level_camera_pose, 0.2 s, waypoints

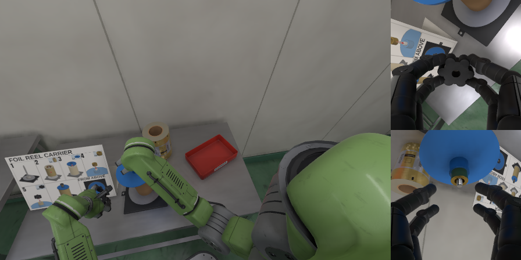R -247 590 367, -38 81 44, -74 1 -67, 55, tips 18 -35 146, 18 36 147, -18 36 147, -18 -36 147. L -382 702 251, -16 88 45, 59 45 -67, 27, tips 18 23 145, 18 -20 145, -18 -23 145, -18 21 145. Base. Camera 922, 0 74 67, 100 0 0
R438647342462581544426501433055t500500500i500500500m500500500r500500500 L404676313484588545559545433027t500500500i500500500m500500500r500500500 B500500500

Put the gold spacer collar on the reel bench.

R437647341461581543426500432055t500501500 L399691313487592537545538419013t500473488i501535482m501539479r501464481
